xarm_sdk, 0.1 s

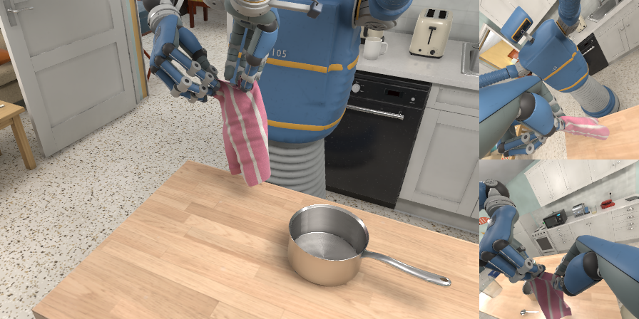R 615 -4 326, -1 81 -59, 100 1 0, 0, tips 26 63 198, 36 84 201, 7 79 199, -22 81 194. L 620 99 357, 5 -21 -98, 97 26 0, 0, tips 26 -63 198, 36 -85 201, 7 -80 199, -22 -81 193. Camera 1427 462 737, -74 -36 -57, -43 90 1
right.set_servo_cartesian([615.4, -3.9, 326.1, -180.0, -53.9, 90.8])
right.set_gripper_position(0)
right.move_thumb(25.8, 63.1, 198.3)
right.move_index(35.9, 84.1, 201.0)
right.move_middle(7.3, 78.6, 198.5)
right.move_ring(-22.2, 81.0, 193.6)
left.set_servo_cartesian([620.3, 98.6, 357.2, -179.8, 12.3, 105.1])
left.set_gripper_position(0)
left.move_thumb(25.7, -63.3, 198.0)
left.move_index(36.3, -85.0, 201.3)
left.move_middle(7.3, -80.4, 199.4)
left.move_ring(-22.2, -81.2, 193.4)

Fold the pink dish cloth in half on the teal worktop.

right.set_servo_cartesian([615.3, -4.7, 326.4, -180.1, -54.0, 90.9])
right.move_thumb(30.3, 96.7, 184.8)
right.move_index(35.3, 61.6, 192.0)
right.move_middle(8.0, 71.2, 194.9)
right.move_ring(-22.2, 80.9, 193.7)
left.set_servo_cartesian([620.8, 99.7, 357.1, -179.8, 12.2, 105.1])
left.set_gripper_position(49)
left.move_thumb(26.7, -52.9, 196.9)
left.move_index(36.9, -96.7, 200.8)
left.move_middle(7.2, -95.7, 198.8)
left.move_ring(-22.2, -101.2, 194.5)
